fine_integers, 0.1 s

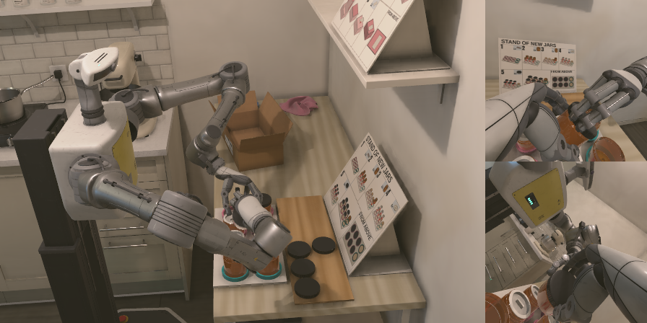R 484 -124 175, -10 71 -70, -46 59 66, 65, tips 12 11 134, 26 91 136, 7 94 136, -12 47 60. L 478 -83 168, 8 -64 -77, -99 -12 0, 67, tips 12 -11 133, 27 -94 136, 7 -94 137, -11 -46 60. Base. Camera 539 -1391 1101, -3 86 -50, 100 1 -5
48429,-12438,17514,-7183,27177,11722,6527,1213,1111,13382,2614,9149,13550,700,9368,13594,-1151,4660,6034,47817,-8319,16756,19421,-17150,7055,6736,1209,-1058,13333,2657,-9428,13573,732,-9400,13671,-1086,-4631,6019,0,0,0

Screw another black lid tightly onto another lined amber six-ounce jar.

48087,-11098,17465,-8790,26689,10848,5039,1818,4844,12585,2393,7132,13326,642,7193,13114,-1104,4608,6023,47366,-4507,20182,19436,-17162,7096,8263,1109,-158,13333,2557,-10328,13573,732,-10200,13571,-1086,-4431,6619,-4,4,-2
